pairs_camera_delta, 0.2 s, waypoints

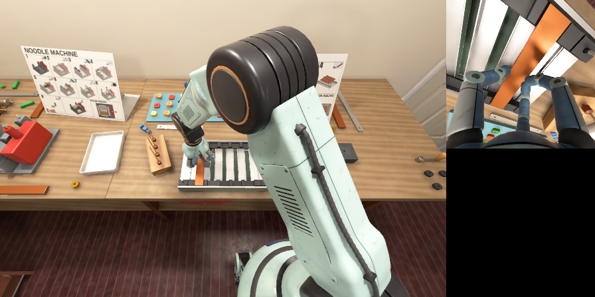R -98 53 751, 2 55 83, -100 2 1, 22, tips 0 -27 146, 4 14 140, -6 14 140. Base. Head 0 57. Camera 696, 0 -54 -84

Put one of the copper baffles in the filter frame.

position x=+0 y=+0 z=+0 grip=-14 thumb thumb_x=+0 thumb_y=+5 thumb_z=-2 index index_x=-3 index_y=-3 index_z=-2 middle middle_x=+2 middle_y=-3 middle_z=-2 | base forward=+0 left=+0 turn_left=+0.0
